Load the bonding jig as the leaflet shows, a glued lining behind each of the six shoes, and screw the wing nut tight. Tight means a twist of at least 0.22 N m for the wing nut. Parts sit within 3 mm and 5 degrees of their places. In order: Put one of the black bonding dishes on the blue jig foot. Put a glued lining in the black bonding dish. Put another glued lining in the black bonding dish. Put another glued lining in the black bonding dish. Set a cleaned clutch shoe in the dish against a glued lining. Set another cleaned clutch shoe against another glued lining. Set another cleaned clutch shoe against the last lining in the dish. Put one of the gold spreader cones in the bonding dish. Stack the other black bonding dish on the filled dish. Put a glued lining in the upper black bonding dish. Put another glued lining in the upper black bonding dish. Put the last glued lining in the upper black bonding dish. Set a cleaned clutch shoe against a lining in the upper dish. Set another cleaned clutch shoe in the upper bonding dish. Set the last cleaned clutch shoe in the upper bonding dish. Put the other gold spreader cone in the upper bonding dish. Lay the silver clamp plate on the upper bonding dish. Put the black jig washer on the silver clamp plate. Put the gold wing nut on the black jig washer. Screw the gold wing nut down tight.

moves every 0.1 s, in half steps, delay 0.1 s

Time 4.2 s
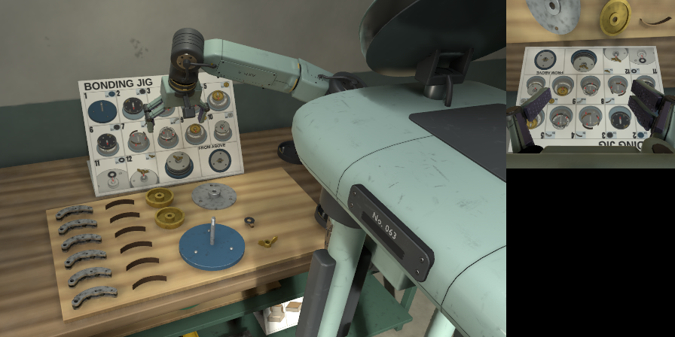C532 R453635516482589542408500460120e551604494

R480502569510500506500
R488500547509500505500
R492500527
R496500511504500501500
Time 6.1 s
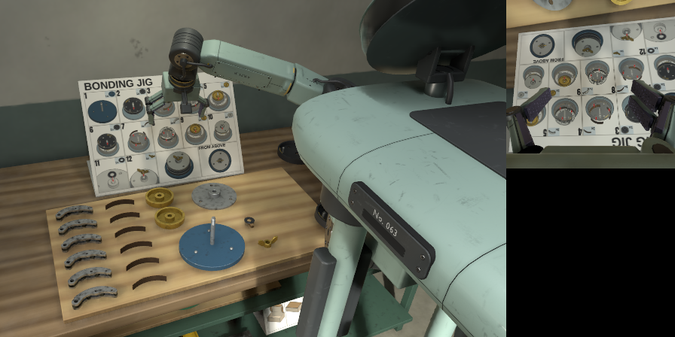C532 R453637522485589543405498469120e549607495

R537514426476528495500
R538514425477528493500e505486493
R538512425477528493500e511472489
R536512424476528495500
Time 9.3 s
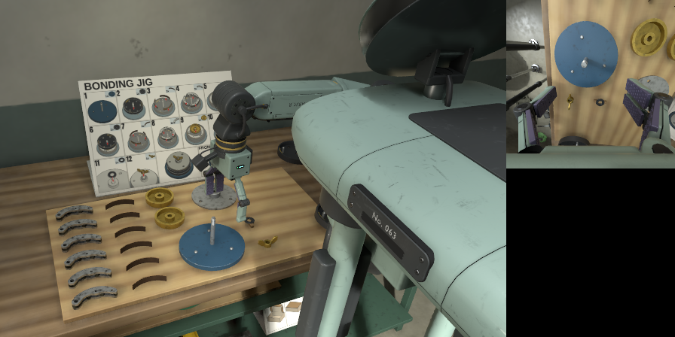C532 R494656459500600500445500584101e578606490

R578500554500498500481
R583502558499498502500e609520452
R585508557499496504477e610520442
R582510553498494506500
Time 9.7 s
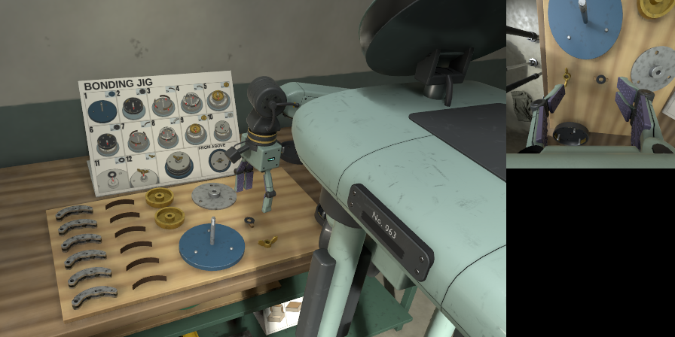C532 R511656470498600499444499583077e600612481

R583514551497492507478e596526428
R582514553497492507500
R584514554497492507475e575534428
R582514553497492507500e566522425
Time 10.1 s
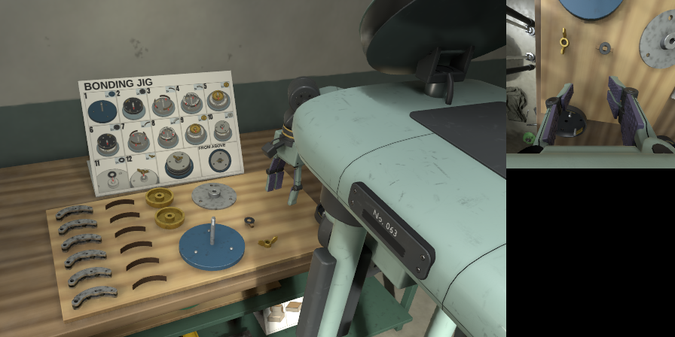C532 R528659481492600496439498579050e619620467

R582516553497492507477e556516427
R582514553497492507500
R580516553497492507492e538528446
R571526543498494506500
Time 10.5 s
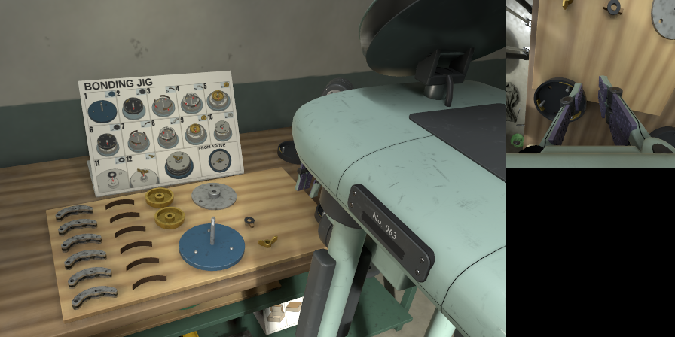C532 R543662491486599493435496576026e627624456

R562530533
R540528520
R523522513
R509512505
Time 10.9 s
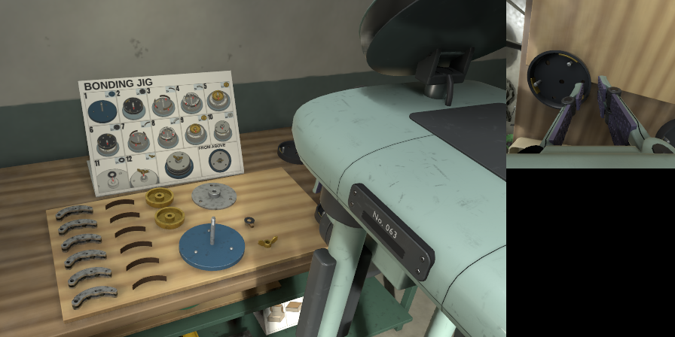C532 R554668497485598492434496575024e632630448

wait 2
R500500500
hold
R500502500
R498506499
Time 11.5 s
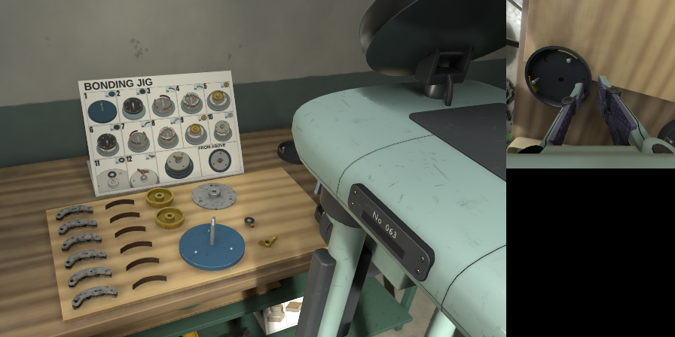C532 R555668498485599493434496575024e632630448

R497510497
R495516496
R495520496
R495524496
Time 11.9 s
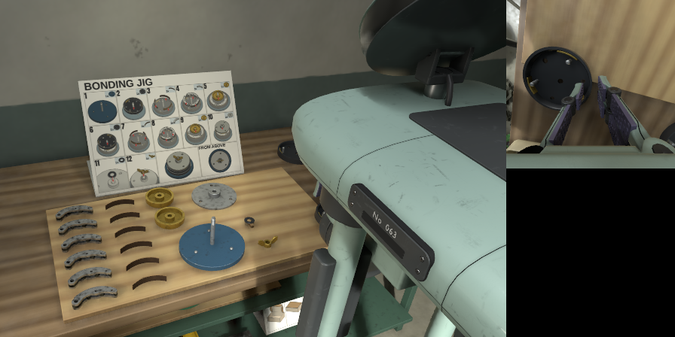C532 R554671497485599492434496575024e632632448

R497522497501502498500
R498520495
R497514497
R499508497
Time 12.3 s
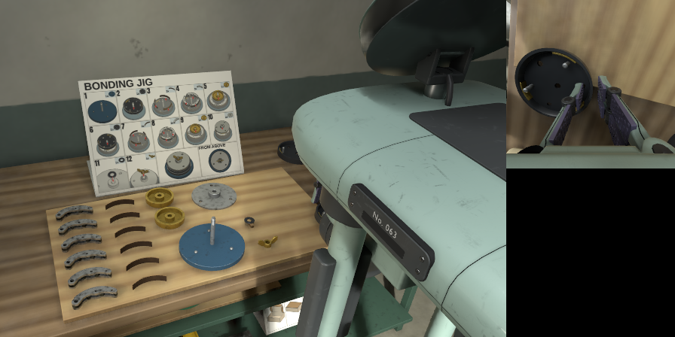C532 R553675496486599493434496575024e632633447

hold
hold
hold
R497500501500500500495
R497500501500498500490
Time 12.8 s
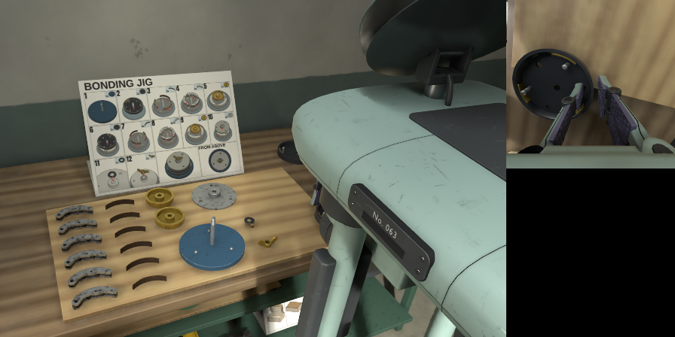C532 R553676496486599493434496575024e633634447

R499500502
R499500502503500499500
hold
hold
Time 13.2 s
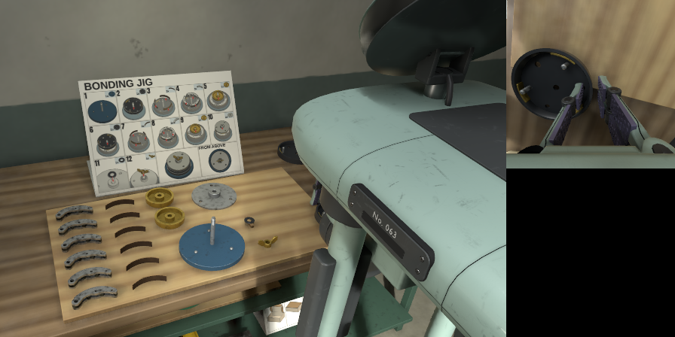C532 R553676496486599494434496575020e632634448

hold
R500500500500500500486
hold
hold
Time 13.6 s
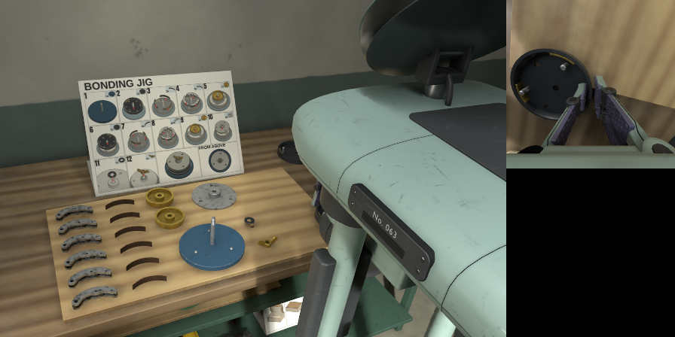C532 R553676496486599494434495575011e632634448

hold
hold
hold
hold
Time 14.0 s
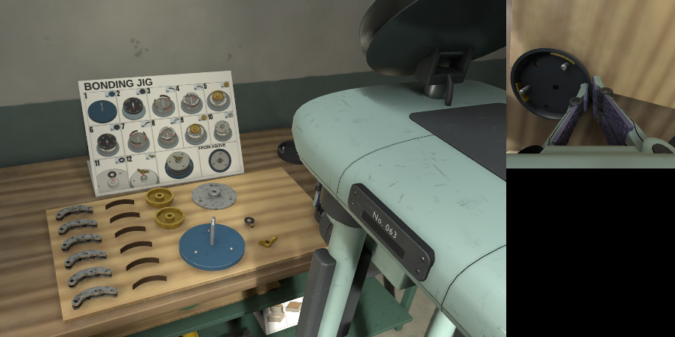C532 R553676496486599494434496575006e632634448

R500500500
hold
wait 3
R500498500
R500494500
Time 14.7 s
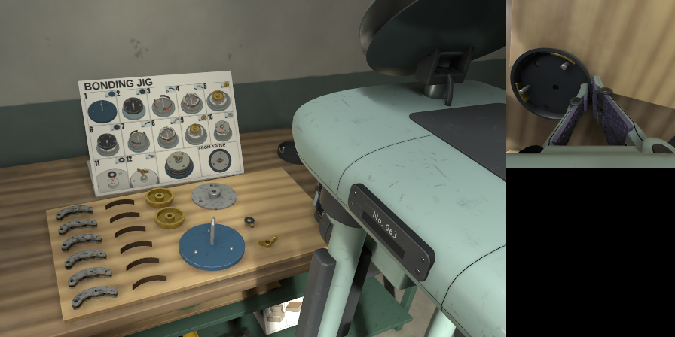C532 R553676496486599494434495575005e632634448

R502486501
R502476501
R497466501500502496500
R491460496502504490500
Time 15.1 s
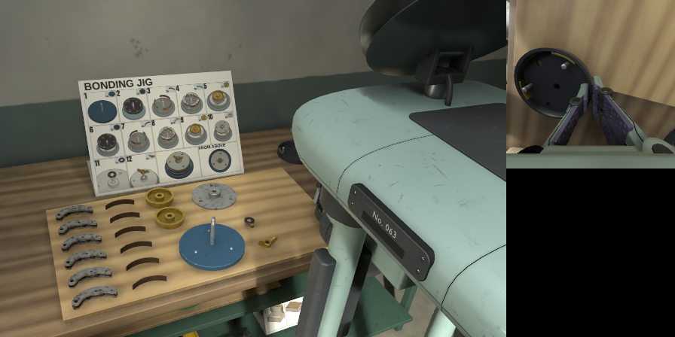C532 R553672497486599495434495575006e632632448

R483450494503506486500
R478448489503506486500
R480454490505506487500e481440521
R484462492504506489500e483432511
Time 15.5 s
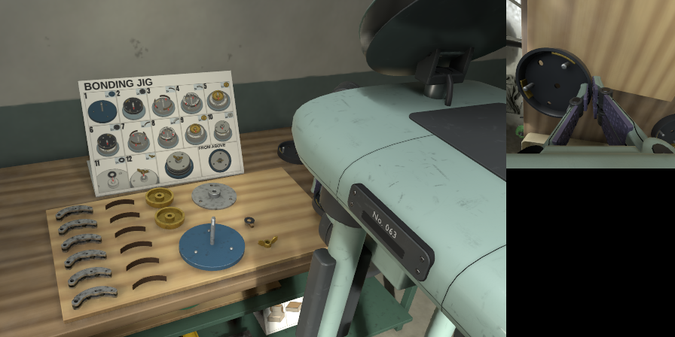C532 R549663495496600499438498578006e629620453

R491472495501504492500e487438501
R493482495500502494500e488450498
hold
hold
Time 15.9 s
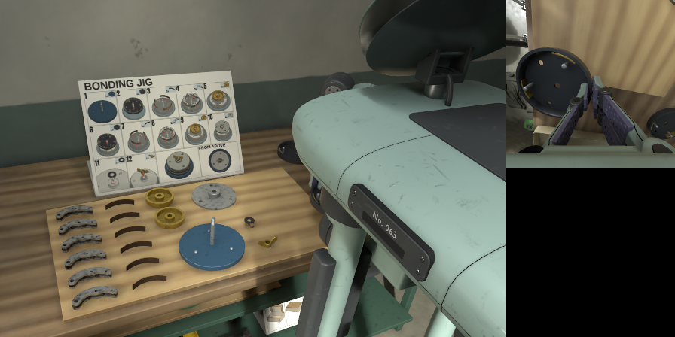C532 R547659494500600501439499579006e627611452

hold
R494496498496502499500
R484494492
R467492485497504497500
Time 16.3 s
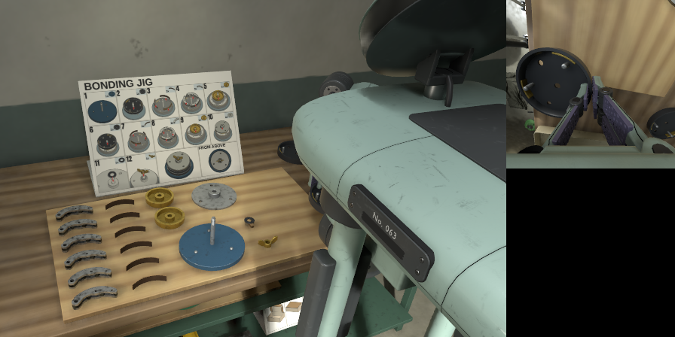C532 R546659493500600500440500580006e626610453

R455488478497508497500
R442484473495510496500
R433480468495512496500
R428480466495512496500
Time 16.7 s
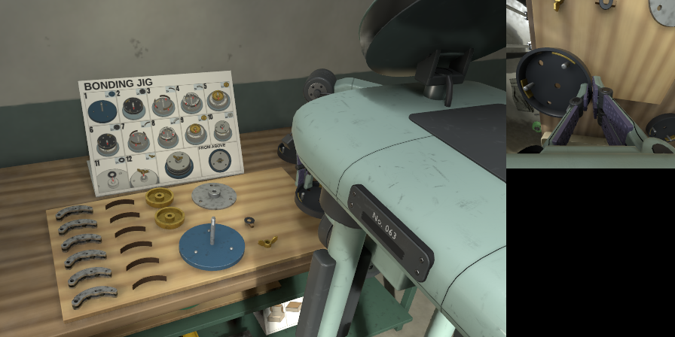C532 R534656488502600498446503584006e618604461

R428482466495512496500
R429482468495512496500e443486553
R428482470494512498500e440494556
R428482470494510498500
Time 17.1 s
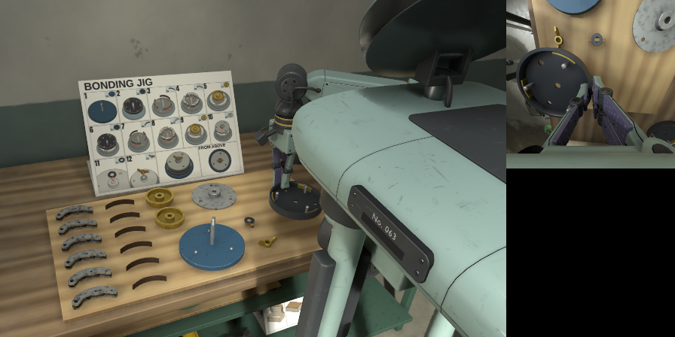C532 R519653481504600495454507588006e606599471

R427482467497512497500e430486548
R428490466497512497500e431504551
R428496466498510499500e431504546
R427500467498510499500e426512547
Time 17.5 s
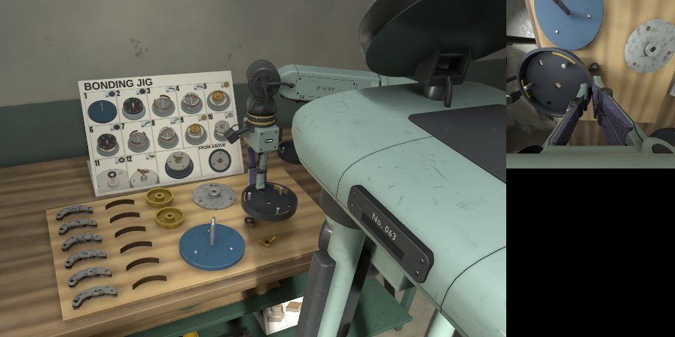C532 R506651475505600493461508592006e595597479

R427500467498510499500e424510541
R426500469497510501500
R425498471499512502500e423500528
R434498472500510500500e426516529
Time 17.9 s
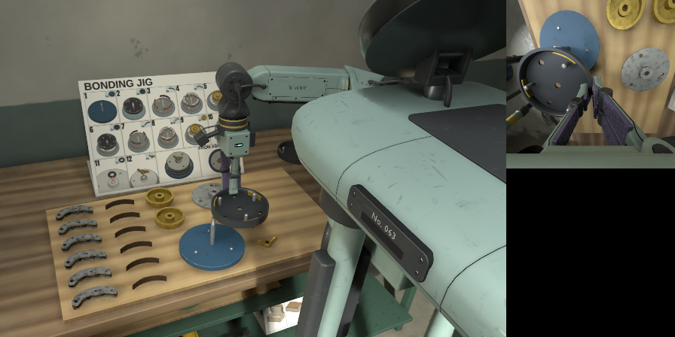C532 R489651468504600493469508595006e575598488

R447500477498508499500
R463498486
R476496491497504501500
R490496494
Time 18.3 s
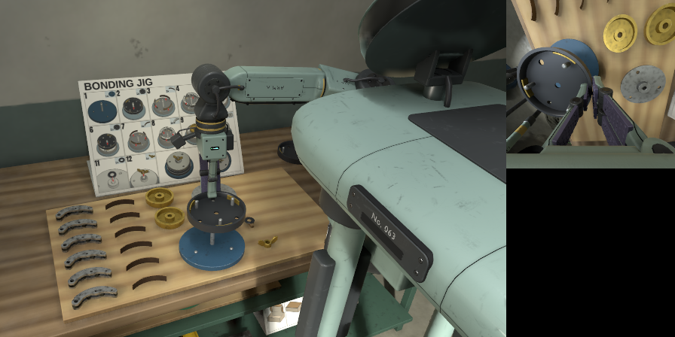C532 R480651464505600493473508596006e566599490

hold
hold
hold
R500500500
R499502502498498499500
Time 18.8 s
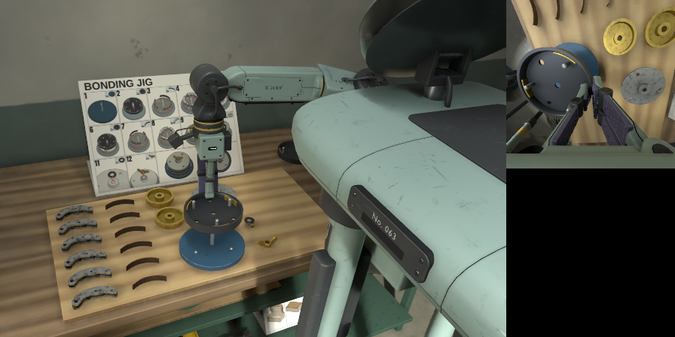C532 R479651464504600492473508596006e565598490

R499506502
R499508502496498500500
R501506503
R501504503
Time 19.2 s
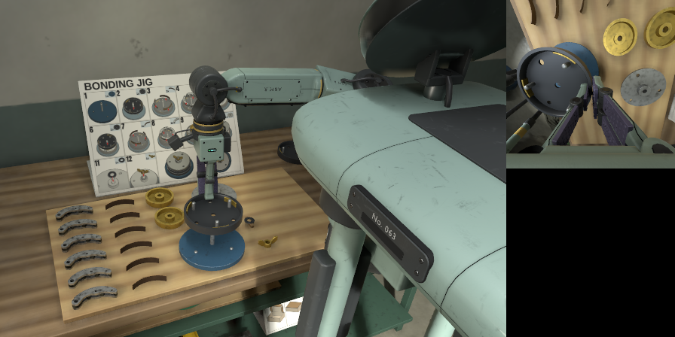C532 R479653464504600491472509596006e565600491

hold
hold
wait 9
R501496498
hold
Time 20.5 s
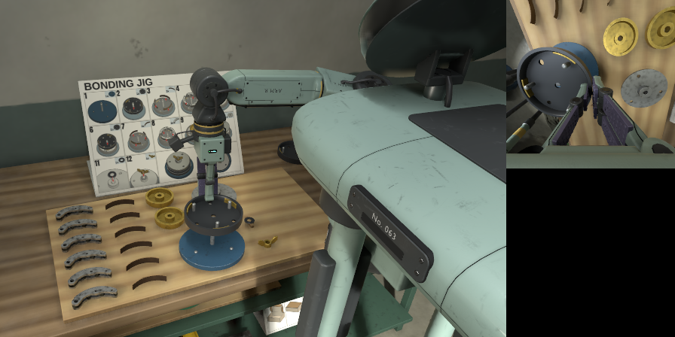C532 R479654465504600491472509596006e565600491

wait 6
R501500498
R499502497
R499502497
R498504499
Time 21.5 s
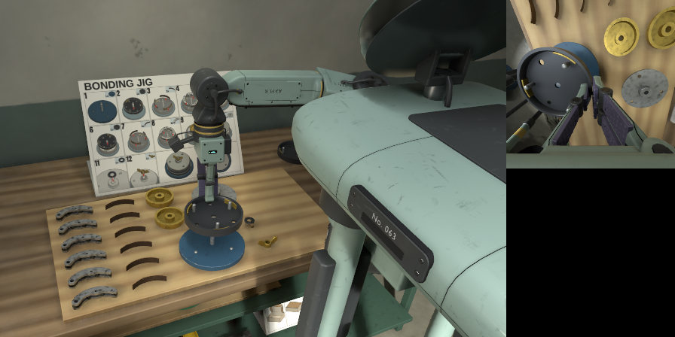C532 R479654464504600491472509596006e565600491

R500506500
R500508500
R500506500
R500504500
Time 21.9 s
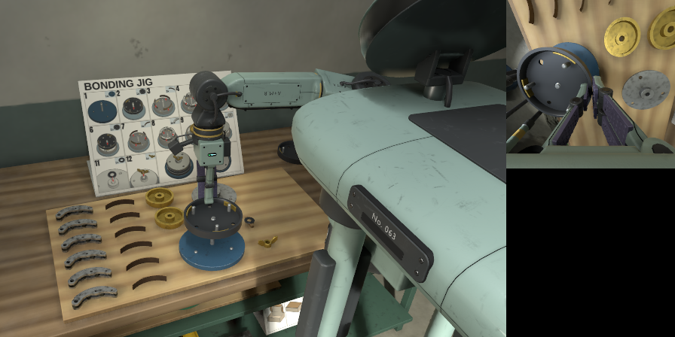C532 R479656464504600491472509596006e565601492

hold
hold
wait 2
R501500498
R501504498
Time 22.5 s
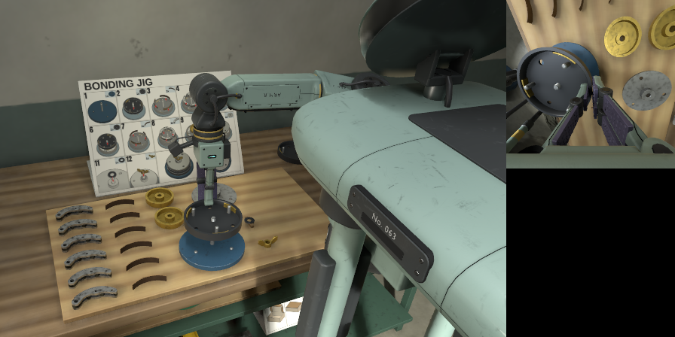C532 R479657464504600491472509596006e565601492

R502510501
R502516501
R500520500
R501524498
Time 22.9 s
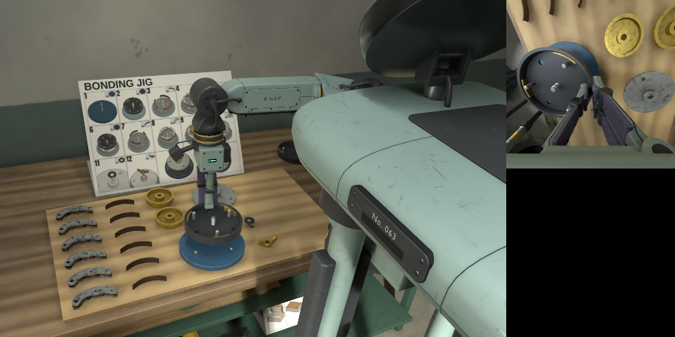C532 R480660464504600491472510596006e565602492

R501526498
R503526499
R500524500
R500524500
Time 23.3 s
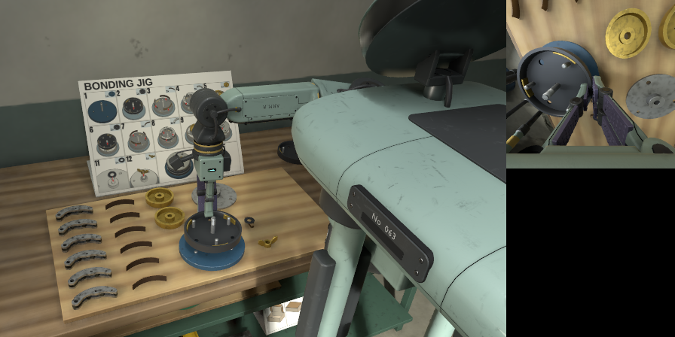C532 R480666464504600491472509596006e565605493

R501522498
R501518498
R501510498
R501504498
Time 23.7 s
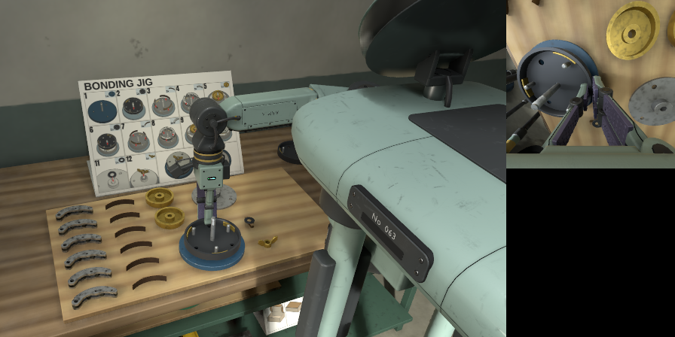C532 R480670464504600492472509596006e565607494

hold
R501500498
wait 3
R501500498
R500502500
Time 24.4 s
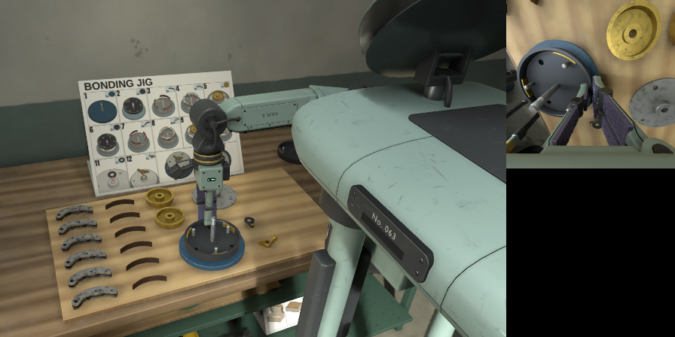C532 R480671464504600491472509596006e564607494

R500504500
R500504500
R500504500
R500504500
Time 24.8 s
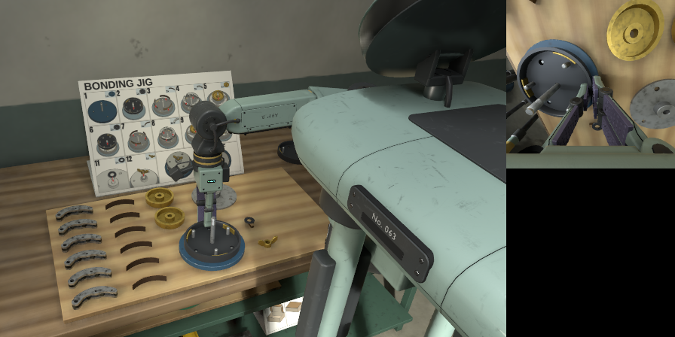C532 R479672464504600491472510596006e564608494

R500502500
R500502500
hold
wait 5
R500506500500498500514
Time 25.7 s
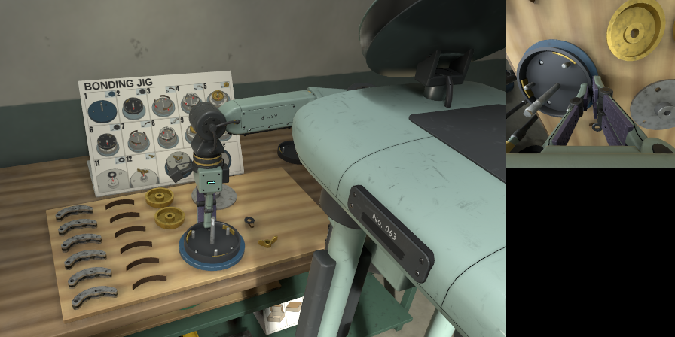C532 R479673464504600491472510596006e564608494

R500506500500498500513
R500504500500500500500
hold
hold
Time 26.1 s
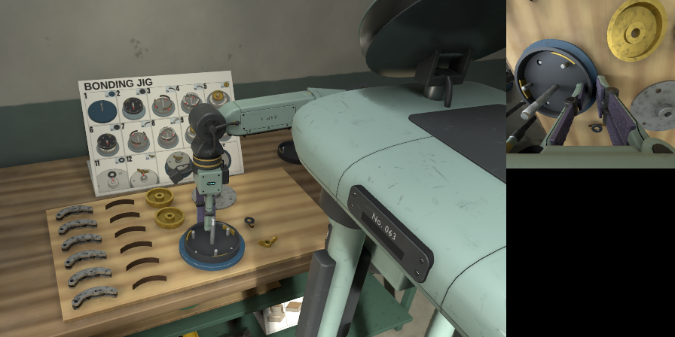C532 R479673464504600491472509596019e564608494

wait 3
R500496500
R499490502
R500482500
R500474500
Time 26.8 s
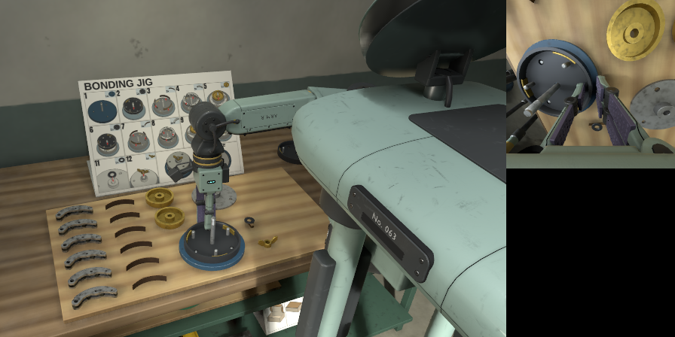C532 R479671464504600491472509596019e564607494

R497468497
R488466491502498501500
R466470478506494502500
R441478464509492504500
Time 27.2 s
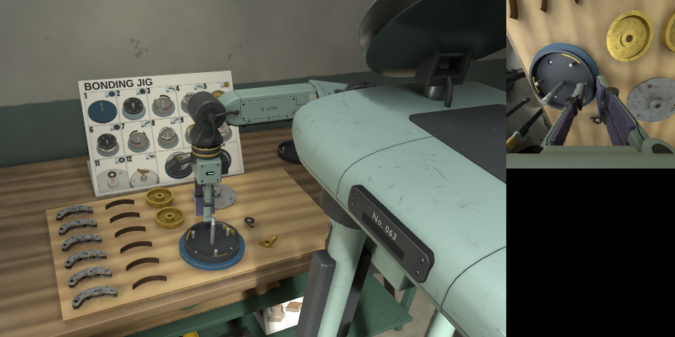C532 R476665462503600493470507595019e561604493

R430482458510492506500e418490502
R432484454510490506500e414514507
R449494444507492505500
R463506428504492501500
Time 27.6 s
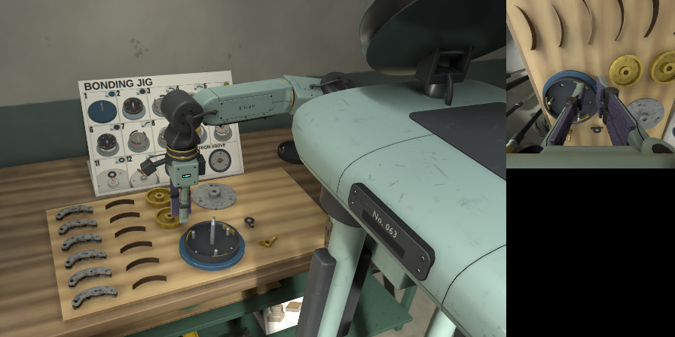C532 R463662452500600500464500593019e544604494

R475512420502492501500
R476512418499492502500
R476512418497492501500
R475512420500494500500e430502482
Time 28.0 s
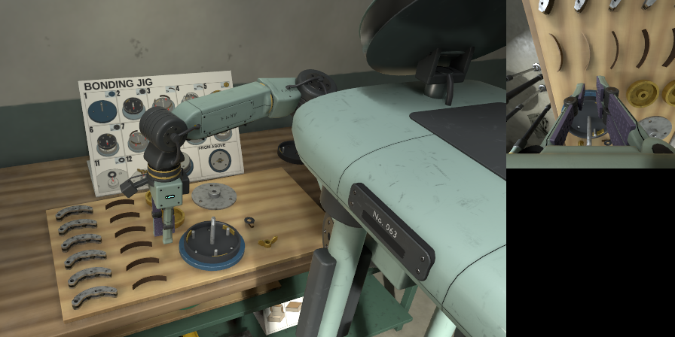C532 R458664435500600500459500591019e530602490

R476514424500494500500
R478516436499494502500
R486518458
R494520476
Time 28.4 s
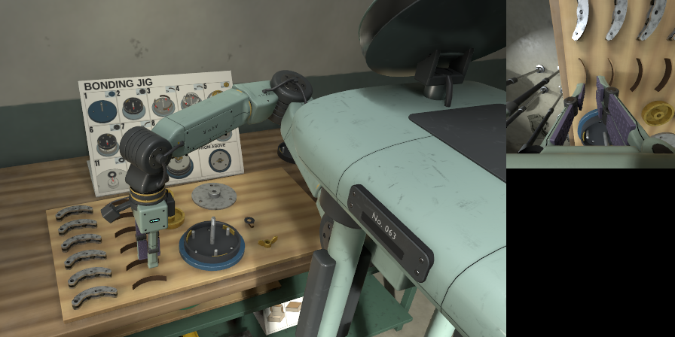C532 R454667423500600501456499590019e519602487

R497518490498500499500
R496512494
R496506499
hold
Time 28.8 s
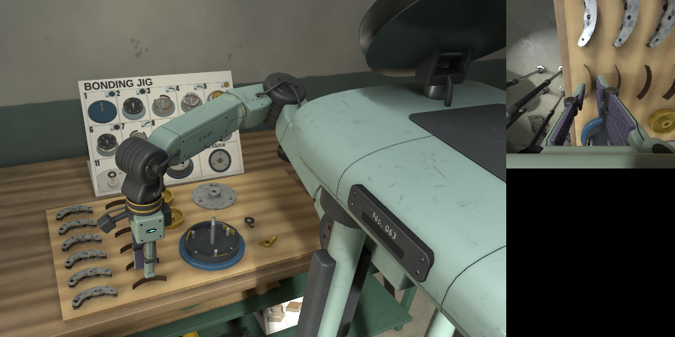C532 R453670420500600500456500590019e515603486

hold
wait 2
R500502500
R500504500500500500496
R500510500
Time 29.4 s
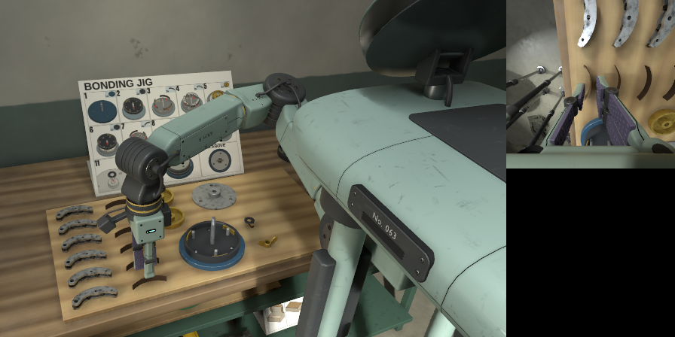C532 R453671421500600500456500590019e515604486

R498514499500500500495
R498516499
R500516500
R500512500
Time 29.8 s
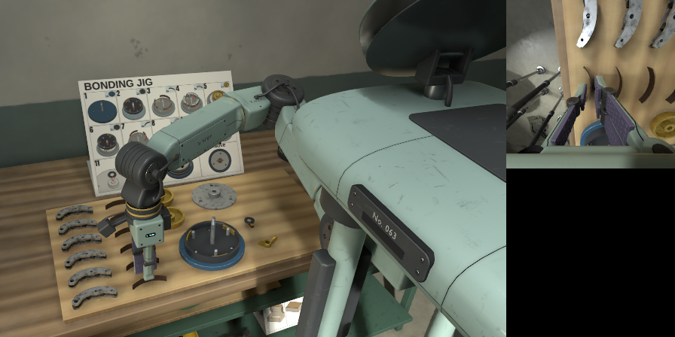C532 R453674421500600500456500590013e515605486

hold
R498502499
R500500500500500500503
R500500500
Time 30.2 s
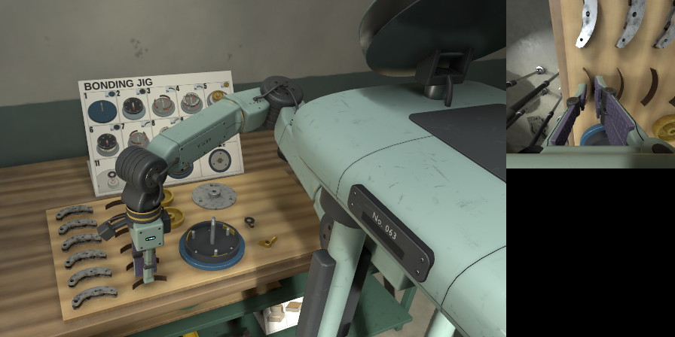C532 R453675420500600500456500590013e515605486

hold
R500500500500500500496
hold
hold
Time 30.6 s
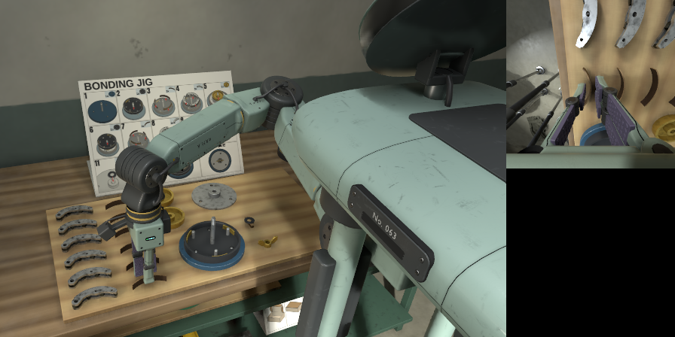C532 R453675421500600500456500590012e515605486

hold
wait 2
R500500500500500500488
hold
hold
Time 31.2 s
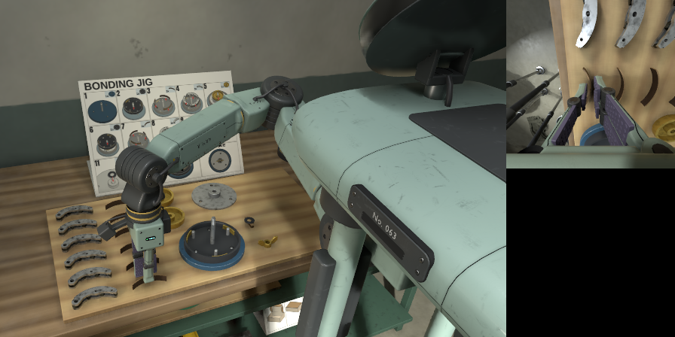C532 R453675421500600500456500590008e515605486

hold
hold
hold
hold
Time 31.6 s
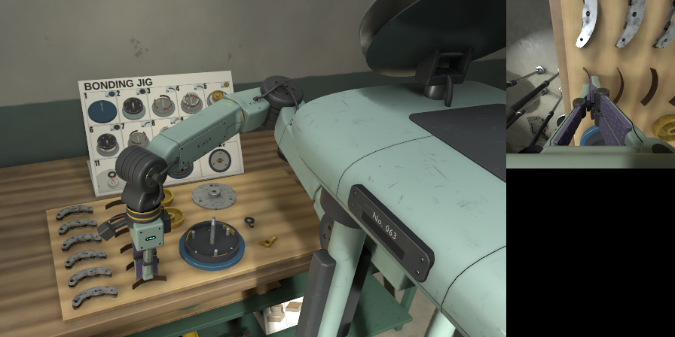C532 R453675421500600500456500590000e515605486

hold
hold
hold
R500498500
R499492497
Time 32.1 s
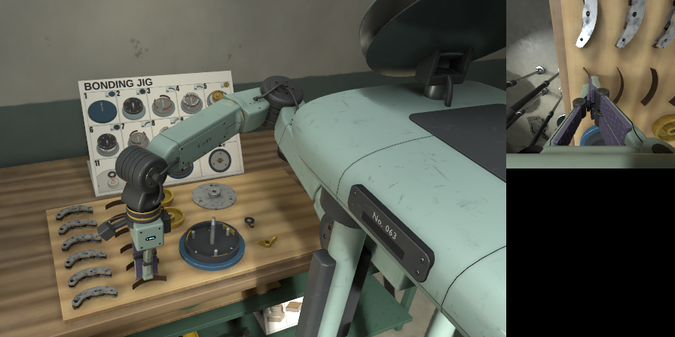C532 R453675421500600500456500590000e515605486

R499484497
R499476502
R502470516
R506468530
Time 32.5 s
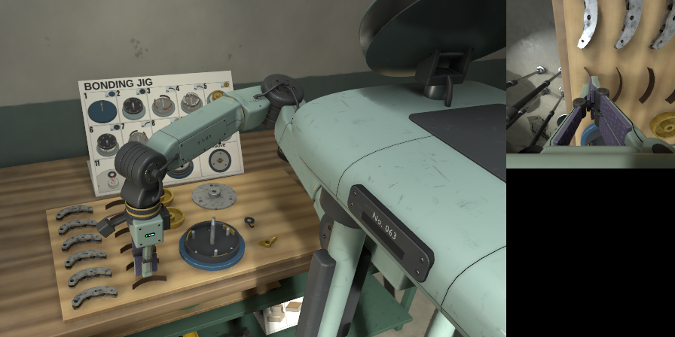C532 R453671421500600500456500590000e516603486

R510464547500502500500
R514466559
R519480567500504500500
R525494570500506500500
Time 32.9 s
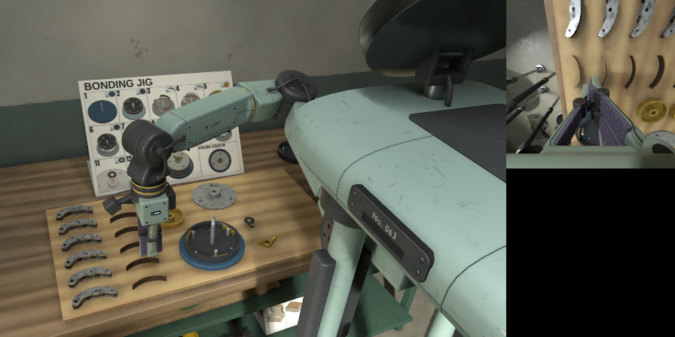C532 R455664431499600500456500590000e526602490

R528502573
R526502572501504498500
R528502573501504498500
R530500572500506500500
